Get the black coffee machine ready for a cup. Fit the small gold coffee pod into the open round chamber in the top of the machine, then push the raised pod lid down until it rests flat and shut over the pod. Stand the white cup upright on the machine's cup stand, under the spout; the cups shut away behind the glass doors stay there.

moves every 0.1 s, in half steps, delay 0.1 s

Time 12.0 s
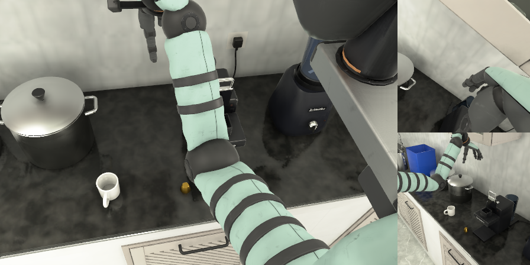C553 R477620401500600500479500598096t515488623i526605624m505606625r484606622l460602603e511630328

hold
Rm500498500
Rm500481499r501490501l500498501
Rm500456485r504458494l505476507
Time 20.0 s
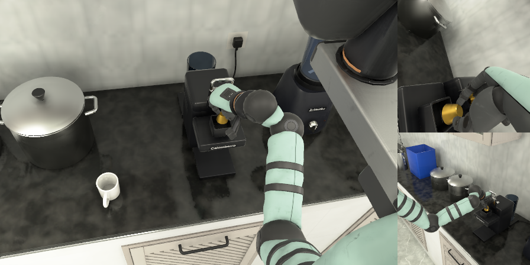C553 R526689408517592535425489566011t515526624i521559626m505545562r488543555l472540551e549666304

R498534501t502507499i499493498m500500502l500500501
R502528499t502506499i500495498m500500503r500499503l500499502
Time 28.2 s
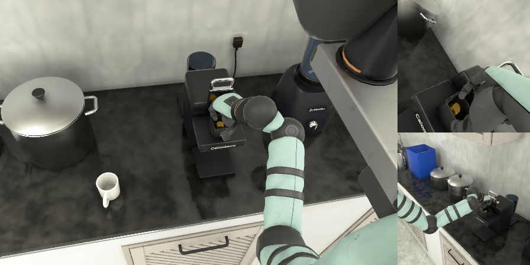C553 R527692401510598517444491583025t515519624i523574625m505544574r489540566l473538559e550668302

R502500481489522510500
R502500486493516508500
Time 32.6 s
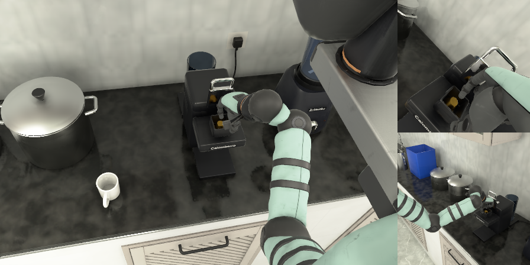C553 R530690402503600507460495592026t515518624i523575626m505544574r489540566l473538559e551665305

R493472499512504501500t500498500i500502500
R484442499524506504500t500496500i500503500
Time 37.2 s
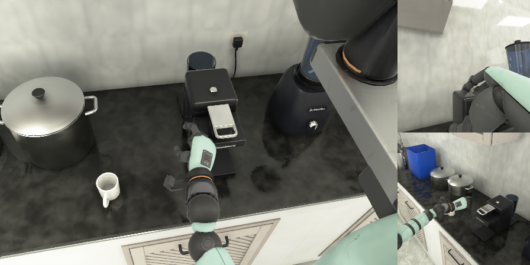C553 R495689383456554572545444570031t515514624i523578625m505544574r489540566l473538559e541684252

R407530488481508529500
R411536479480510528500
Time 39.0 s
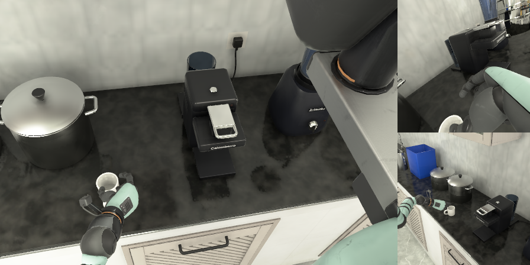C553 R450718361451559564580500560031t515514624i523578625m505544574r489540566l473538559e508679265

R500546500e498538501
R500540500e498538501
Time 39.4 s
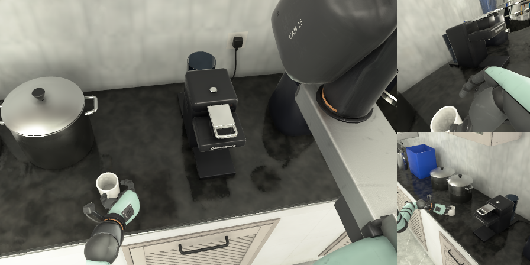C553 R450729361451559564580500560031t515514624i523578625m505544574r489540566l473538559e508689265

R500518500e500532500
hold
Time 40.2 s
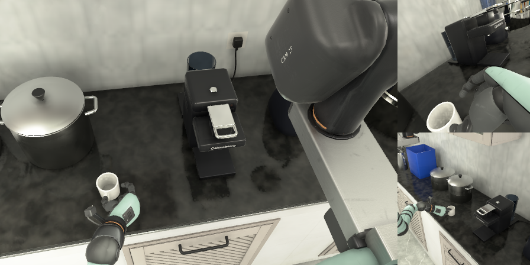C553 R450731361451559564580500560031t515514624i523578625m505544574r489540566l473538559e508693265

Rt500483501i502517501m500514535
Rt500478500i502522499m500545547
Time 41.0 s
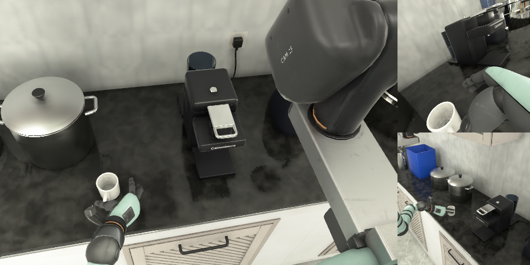C553 R450731361451559564580500560096t515488623i526606624m505606626r489540566l473538559e508693265

R491512513502500499500t500507501i499494501m500497500
R482524527t500511501i499490501m500494500
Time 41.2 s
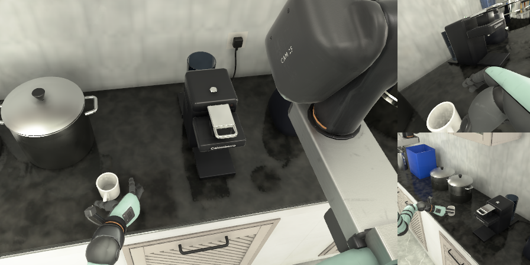C553 R450732362451559565580500560096t515488623i526606624m505606625r489540566l473538559e508693265

R477530534t500513501i499488501m500491500
R475534535t500512500i499490500m500490500
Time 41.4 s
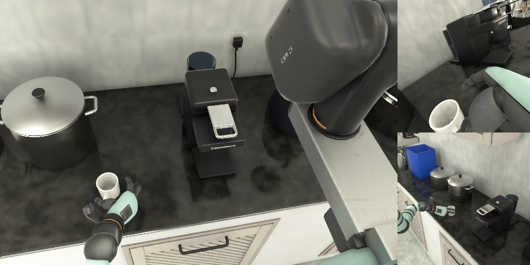C553 R447735365451558565580500560088t515497624i525597625m505602625r489540566l473538559e505692267

R477532534t500511500i499490500m500489500
R478526531t500511500i499490500m500489500
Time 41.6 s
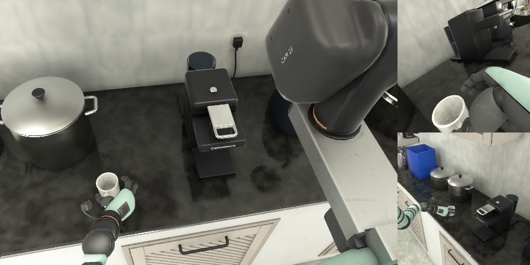C553 R444739369451558565580499560074t515504624i525591625m505595625r489540566l473538559e501689270

R485520523i499489500m500489500
R487514515t500502500i499494500m500489500
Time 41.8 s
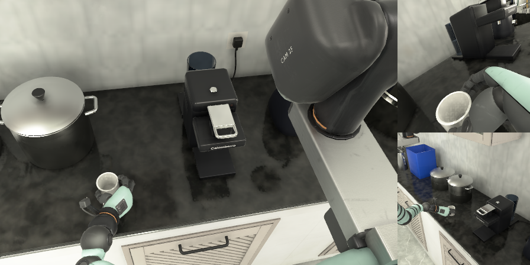C553 R442741373451558565580500560063t515509624i524586625m505588625r489540566l473538559e496685274

R495510507i500500499m500497500
Rt501515499i500495500m500497499r500501499l500500499
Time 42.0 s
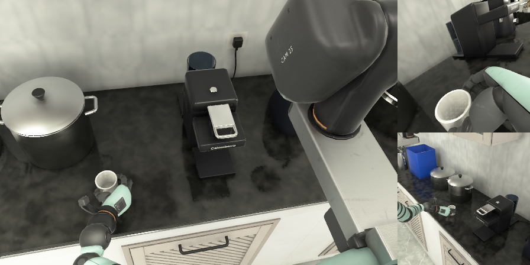C553 R441743374451558565580500560060t515508624i524584625m505582625r489540566l473538559e493682276

Rt502530495i499488499m500492498r500500497l500500497
Rt503539492i499482499m500486497
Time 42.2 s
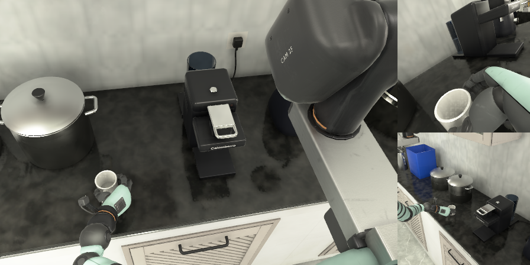C553 R441743374451558565580500560059t515510624i524585625m505583625r489540565l473538559e493682276

Rt503536492i499481498m500485497r500500497
Rt503537491i498478497m500482496r500500497l500500498
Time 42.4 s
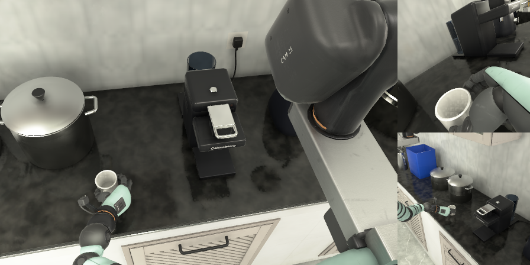C553 R441743374451558565580500560057t515512624i524585625m505583625r489540563l473538557e493682276

Rr500500497l500500498
Rr500500497l500500498
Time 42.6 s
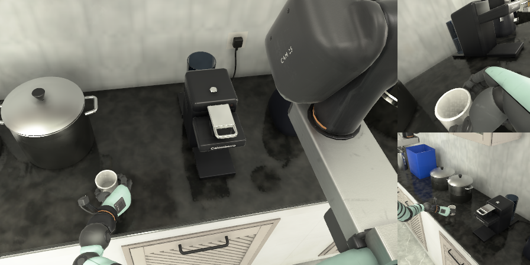C553 R441743374451558565580500560056t515512624i524585625m505582625r489540561l473538556e493682276

Rm500483496r500501497l500501498
hold
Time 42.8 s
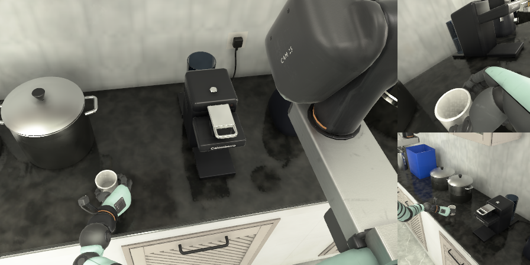C553 R441743374451558565580500560056t515512624i524585625m505582625r489540559l473538554e493682276

Rr500501498l500501498
hold
R501498502t503535492i498479498m500484497r500501498l500501498
R504484503
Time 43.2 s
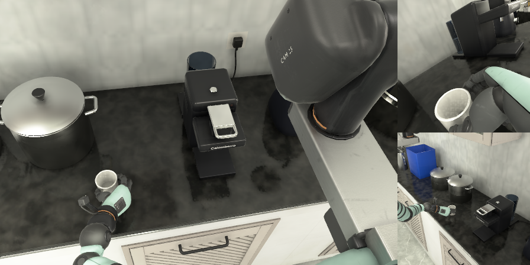C553 R441743374451559565580500560056t514512624i524585625m505582625r488541557l473539552e493682276

R514470506
R542476517501498502500
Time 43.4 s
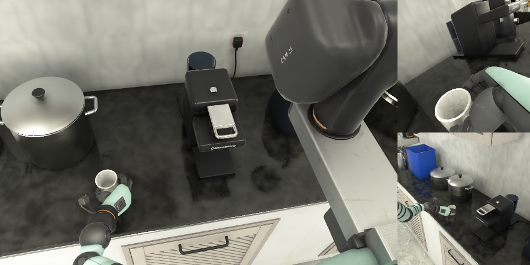C553 R442742374451559565580500560056t513512624i524585625m505583625r488542556l472540551e494683276

R572490529500496504500t505534492i498480497r500501500l500501500
R594496531502496504500m500485496
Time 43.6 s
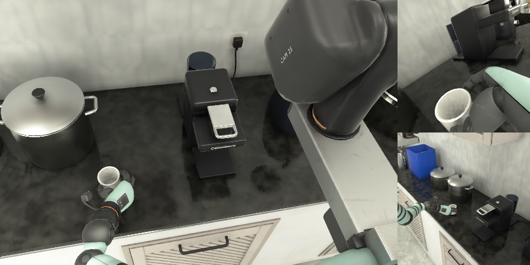C553 R445739376451558565580500561056t513512624i524585626m505582625r488542556l472540551e499687275

R597492528502494504500t506534492
R597490521502494504500i498481498
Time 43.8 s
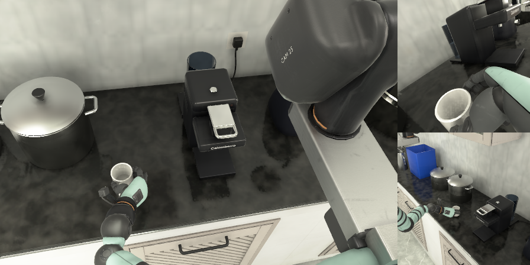C553 R458738380448557564578501562056t513512624i524584625m505582625r488543556l472540551e514694272

R600488517502496504500
R600486513
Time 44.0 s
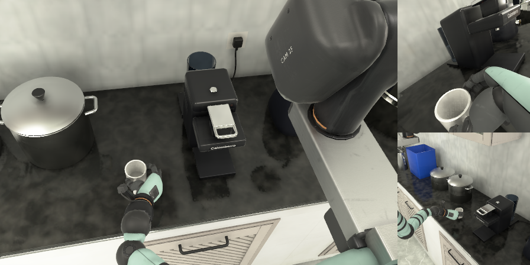C553 R467737382447557563577502564056t514512624i524584625m505582625r488543556l472541551e519696270

R599484511501498502500
R601484510500498500500
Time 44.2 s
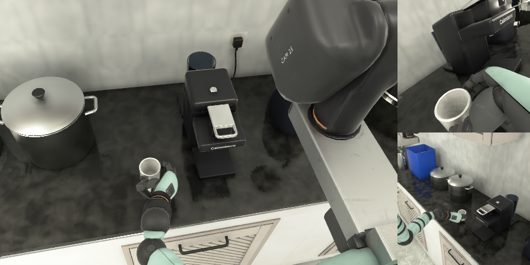C553 R481735383445556562576503565056t515512624i524585625m505582625r488543556l472541551e530699265

R601484510501498497500
R598486509501500497500
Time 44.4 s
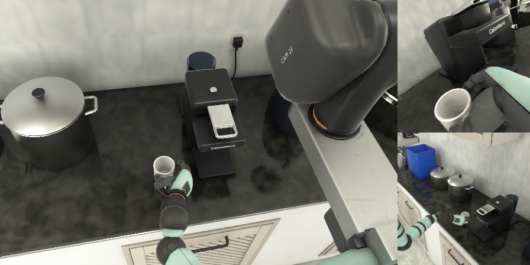C553 R489734384445557562576503565056t515512624i524585626m505582625r488543556l472541551e533700263

R600490508500500496500
R602492507
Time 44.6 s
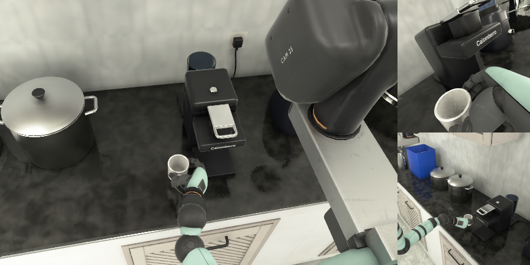C553 R500732385446557561576502565056t515512624i524585626m505582625r488543556l472541551e537701259

R601496506501500497500
R599504502501498497500
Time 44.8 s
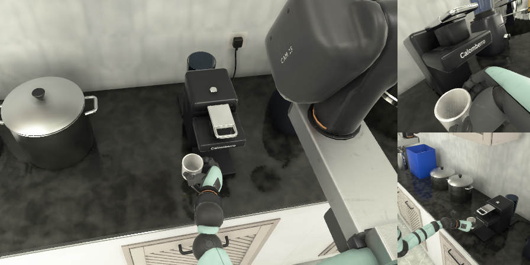C553 R512731386446558561575501566056t515512624i524585626m505582625r488543556l472541551e540701257

R597510503
R587512499
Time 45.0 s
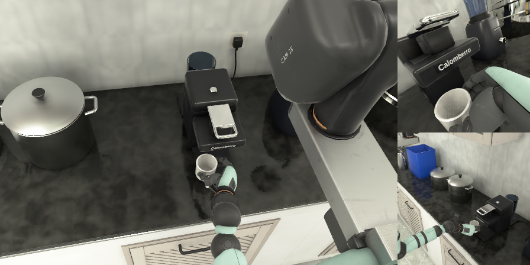C553 R523732386446558561575500566056t515512624i524585626m505582625r488543556l472541551e542702254

R565510501500500500500
R536506500
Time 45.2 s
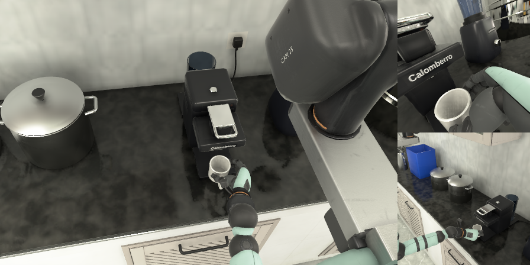C553 R533733386446559561575499567056t515512624i524585626m505582625r488543556l472541551e543702253

R512500501500500500500
hold
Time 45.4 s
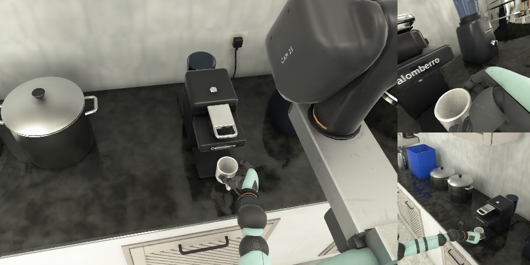C553 R538734386446559561575499567056t515512624i524585626m505582625r488543556l472541551e543702253

hold
hold
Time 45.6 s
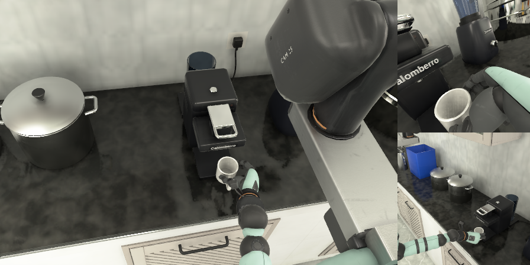C553 R538734386446559560574500567056t515512624i524585626m505582625r488543556l472541551e543702253

hold
R489500523
R478502546
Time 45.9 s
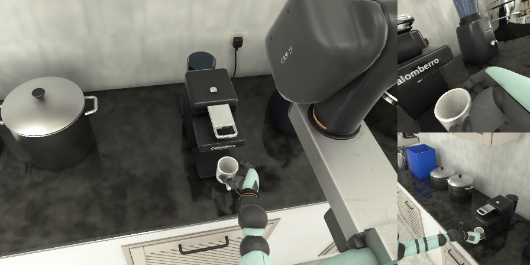C553 R538734386446559560575500567056t515512624i524585626m505582625r488543556l472541551e544702253

R472502561
R470506557
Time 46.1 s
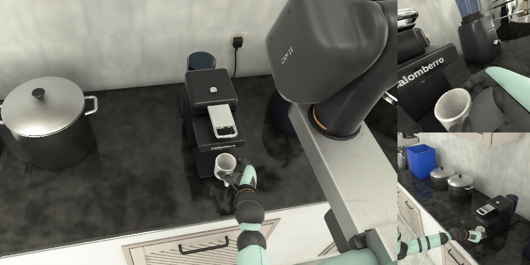C553 R535734391446559561574499567056t515512624i524585626m505582625r488543556l472541551e543701258

R471506555
R477506547
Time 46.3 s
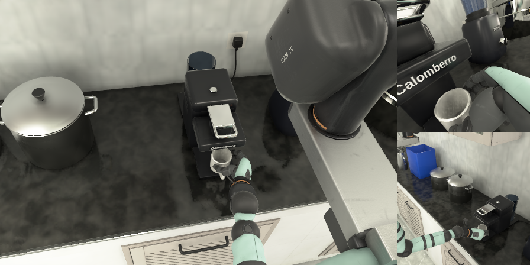C553 R532735398446559560574500567056t515512624i524585626m505582625r488543556l472541551e543700265

R487512529
R496516511
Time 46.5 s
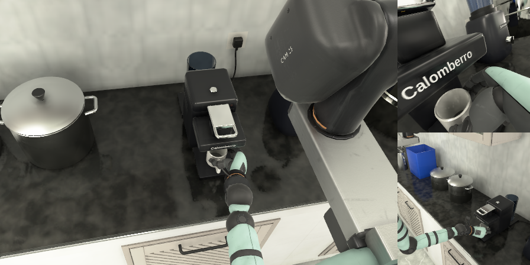C553 R529736404446559561574499567056t515512624i524585626m505582625r488543556l472541551e541699272

hold
Rt504533493m500487498
